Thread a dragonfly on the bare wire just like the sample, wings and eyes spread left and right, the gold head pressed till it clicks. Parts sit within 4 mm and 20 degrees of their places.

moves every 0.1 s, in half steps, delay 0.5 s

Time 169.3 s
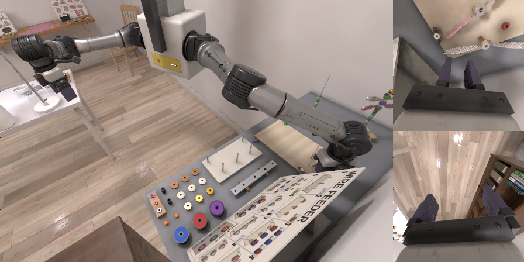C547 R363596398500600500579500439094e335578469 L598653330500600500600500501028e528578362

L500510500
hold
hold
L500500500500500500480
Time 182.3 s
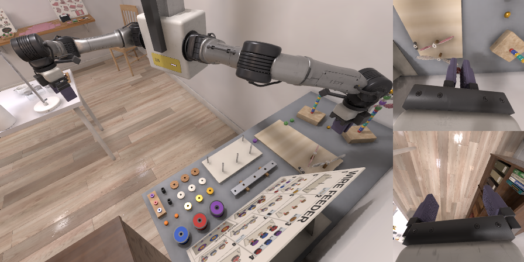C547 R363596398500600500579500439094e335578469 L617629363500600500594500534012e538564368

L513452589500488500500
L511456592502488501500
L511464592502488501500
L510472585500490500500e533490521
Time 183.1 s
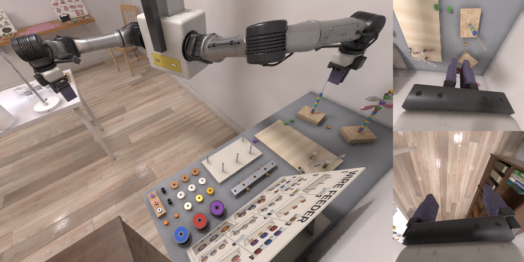C547 R363596398500600500579500439094e335578469 L621605401501600500586500551012e543554374

L501500498
hold
hold
hold
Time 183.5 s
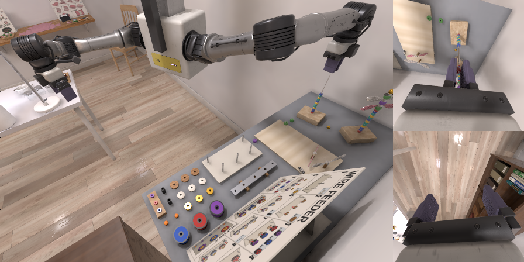C547 R363596398500600500579500439094e335578469 L623603414501600499583500555012e549553378

L500502500
L500506500
L500508500
L500508500
L500510500
L500510500
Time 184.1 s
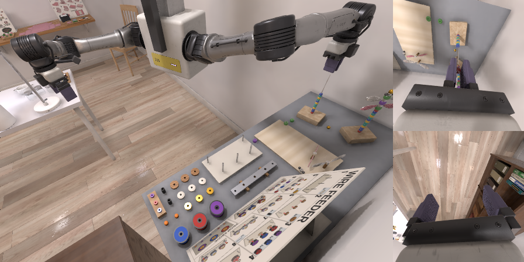C547 R363596398500600500579500439094e335578469 L623603414501600500583500555012e549553378

L500510500
L499510502
L499510502
L500510500
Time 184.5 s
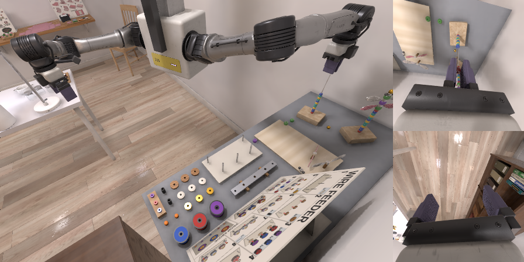C547 R363596398500600500579500439094e335578469 L623604414501600500583500555012e549554378

L500512500
L500512500
L500508500
hold
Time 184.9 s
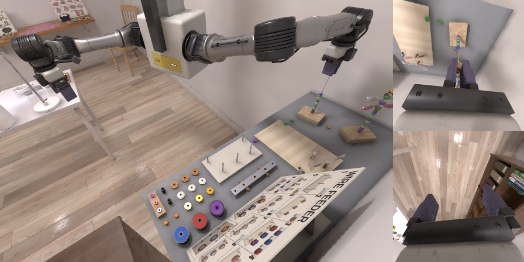C547 R363596398500600500579500439094e335578469 L623607414501600500583500555012e550554377

hold
L500510500
L500524500
L500538500
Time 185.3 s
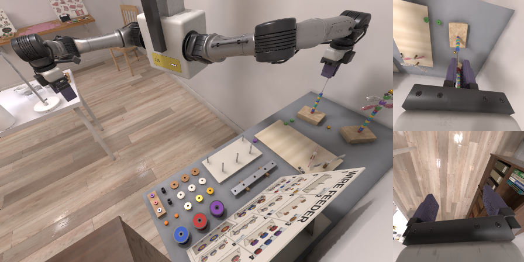C547 R363596398500600500579500439094e335578469 L623609414501600500583500555012e550555377

L500544500
L500538500
L500526500500500500523
L500514500
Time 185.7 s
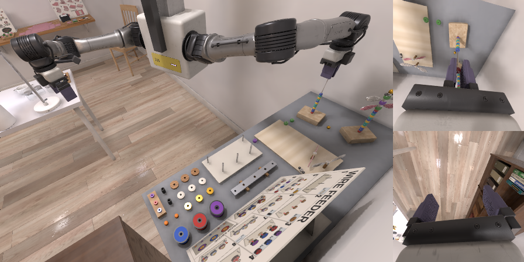C547 R363596398500600500579500439094e335578469 L623610414501600500583500555012e550555377

hold
hold
hold
hold
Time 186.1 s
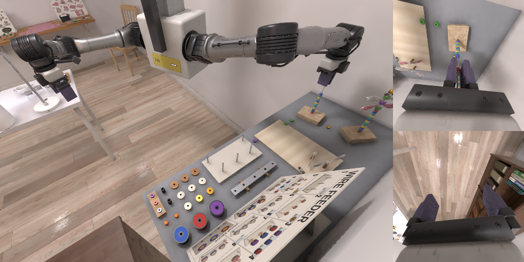C547 R363596398500600500579500439094e335578469 L623619414501600500583500555012e551557377

L500496500
L500482500
L500462500
L501438498
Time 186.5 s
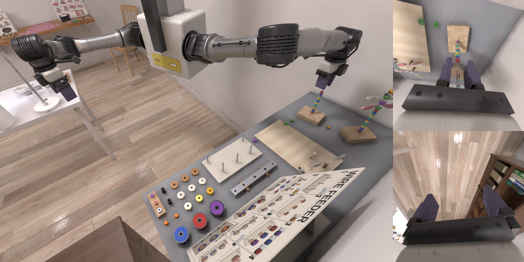C547 R363596398500600500579500439094e335578469 L623621414501600500583500555035e551558377

L495424496
L471432486
L443456475
L425498467
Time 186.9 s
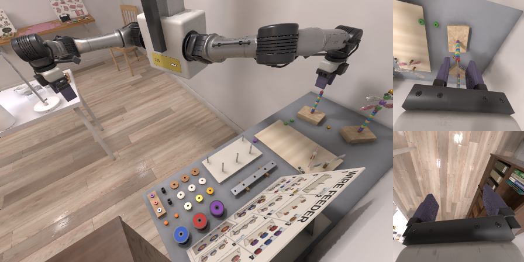C547 R362596398500600500579500439094e335578469 L623618414501600500583500555035e551557377

L423538464
L434566470
L445580475
L456588481
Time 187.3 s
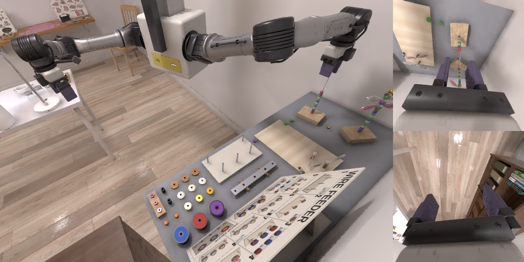C547 R363596398500600500579500439094e335578469 L620604413501600500583500555035e547553376

L463594484
L470596488
L476596490e508516496
L482596492
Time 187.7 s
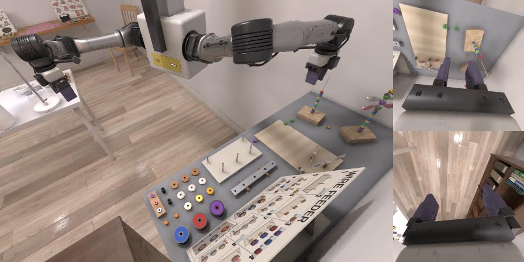C547 R362596398500600500579500439094e335578469 L605610405501600500583500555035e531552370

L485590493499500502500
L492570497
L496546499500500500500
L499522497
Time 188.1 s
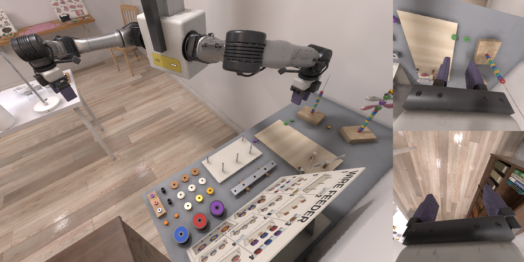C547 R362596398500600500579500439094e335578469 L595634401501600500583500555035e528557367

L500506500
hold
L500500500
L500502500
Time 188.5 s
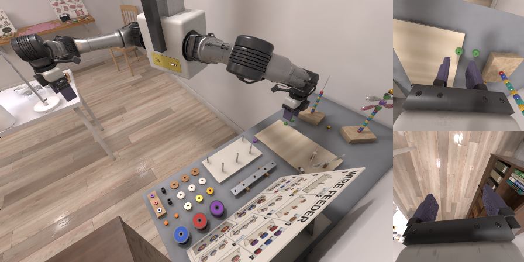C547 R362596398500600500579500439094e335578469 L593650400500600500583501555035e532561367

L500514500
L500526500
L499530502
L501528503
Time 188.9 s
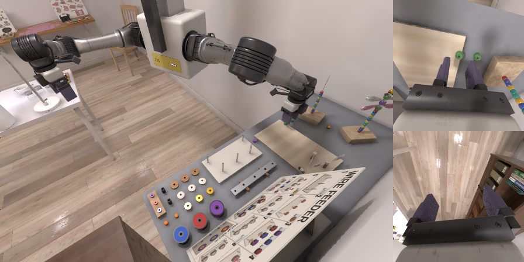C547 R363596398500600500579500439094e335578469 L593653400500600500583500555035e533562367

L502522501
L501518498
L500510500
hold
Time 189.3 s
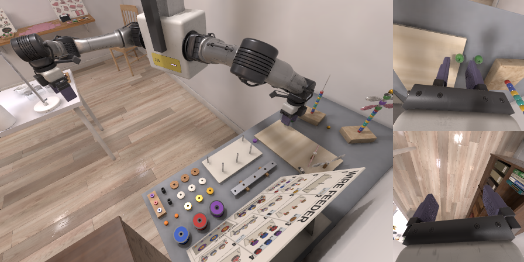C547 R363596398500600500579500439094e335578469 L593657400500600500583500555035e534563367

hold
L498500499500500500480
hold
hold
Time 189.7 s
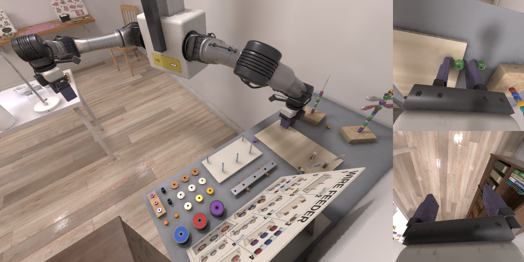C547 R363596398500600500579500439094e335578469 L593662400500600500583500555035e537566368

hold
hold
hold
hold
hold
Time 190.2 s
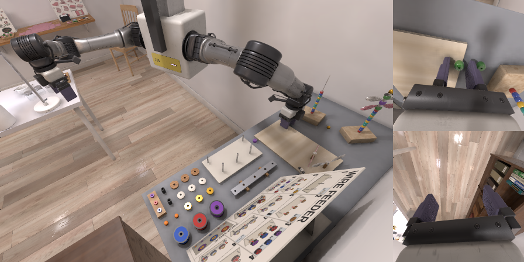C547 R363596398500600500579500439094e335578469 L593662400500600500583500555033e537565368

L502482501
L502462501
L508436501
L514416503
L521406507
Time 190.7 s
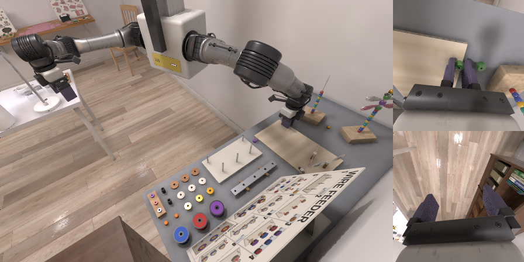C547 R363596398500600500579500439094e335578469 L593662400500600500583500555018e537565368

L528404509
L534404511
L540406511
L544408515
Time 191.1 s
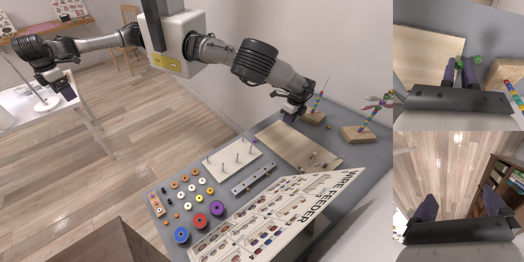C547 R362596398500600500579500439094e335578469 L594651401500600500583500555018e532561367

L547410516
L554414516
L559418520
L565428521
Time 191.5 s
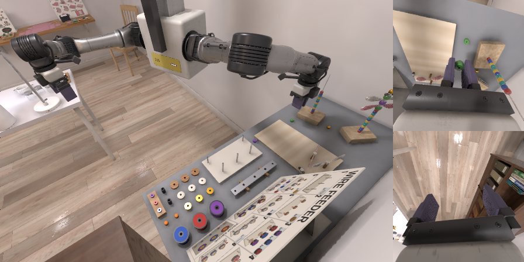C547 R363596398500600500579500439094e335578469 L599633402500600500583500555018e531558368

L566442522
L553474518
L538500513
L519508506
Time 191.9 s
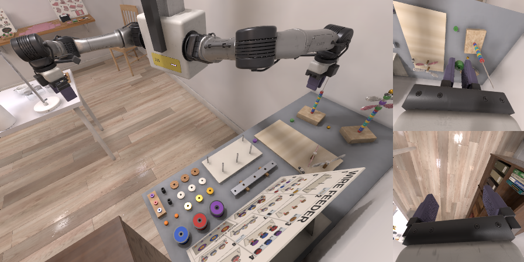C547 R362596398500600500579500439094e335578469 L609613405500600500583500555018e536555371

hold
hold
hold
L501502498
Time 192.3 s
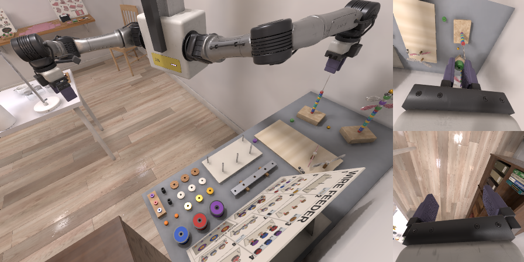C547 R363596398500600500579500439094e335578469 L622601410500600500583501555018e548555376

L500506500
L500510500
L500512500
L500512500
L500510500
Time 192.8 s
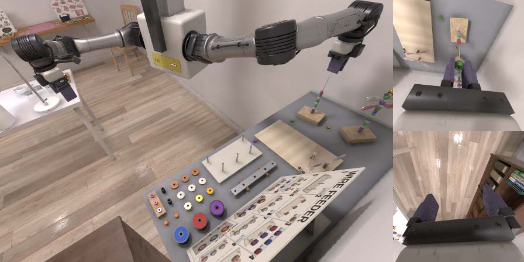C547 R363596398500600500579500439094e335578469 L625602411500600500583500555018e550556377

L500510500
L500510500
L500510500
L500510500
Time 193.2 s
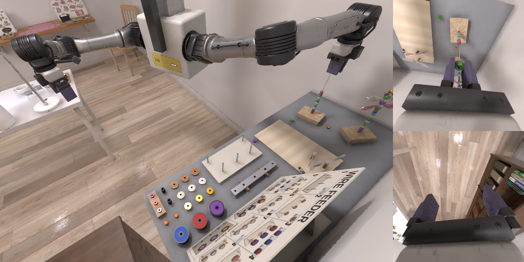C547 R363596398500600500579500439094e335578469 L625604411500600500583500555018e550557377

L500512500
L500512500
L500510500
L500510500
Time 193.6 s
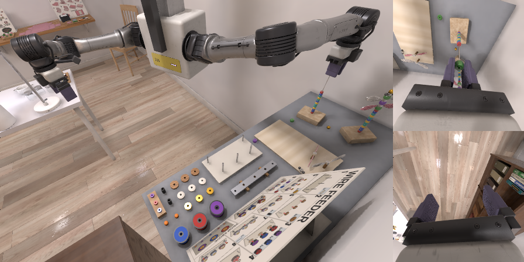C547 R363596398500600500579500439094e335578469 L625606410500600500583500555018e551557377

L500510500
hold
hold
L500502500
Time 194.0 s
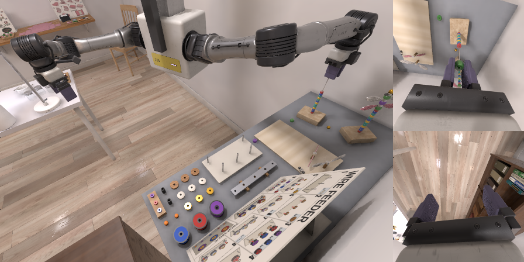C547 R363596398500600500579500439094e335578469 L625608411500600500583500555018e551558377

L500514500
L500528500
L500538500
L500542500
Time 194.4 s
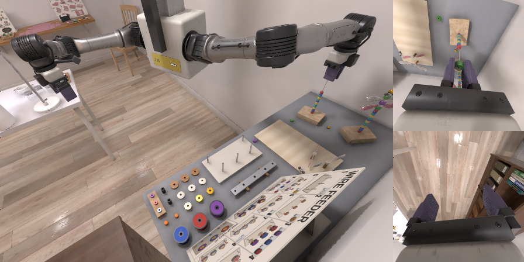C547 R363596398500600500579500439094e335578469 L625610411500600500583500555018e551558377

L500534500
L500522500500500500514
L500510500500500500510
hold
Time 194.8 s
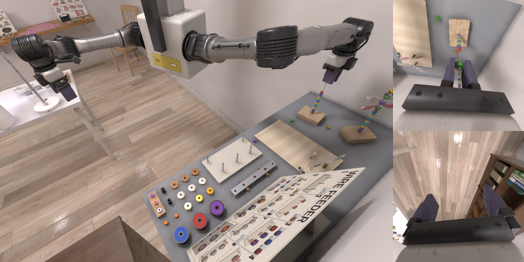C547 R363596398500600500579500439094e335578469 L625614411500600500583500555018e551559377

hold
hold
hold
L500496500
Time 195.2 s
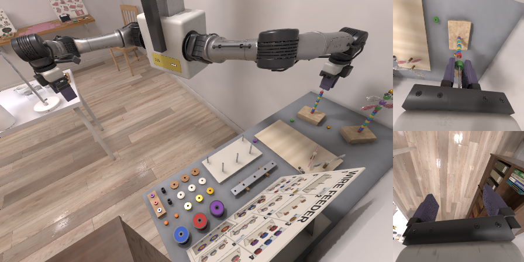C547 R363596398500600500579500439094e335578469 L625621411500600500583500555018e552560377

L500480500
L501460498
L501434498
L497418495500502500500e489476503
L489430471500510500500
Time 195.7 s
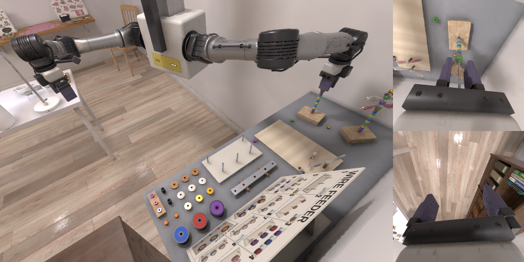C547 R363596398500600500579500439094e335578469 L625621411500600500583500555028e552560377

L478454446500522500500
L470480431500530500500
L470502427500536500500
L471518429500538500500
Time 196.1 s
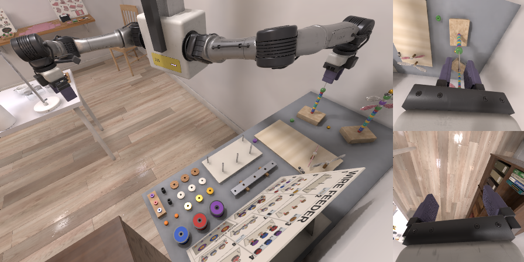C547 R363596398500600500579500439094e335578469 L625610410500600500583500555028e551559377

L470526431500538500500
L472532432500536500500
L473538434500536500500
L474542439500538500500
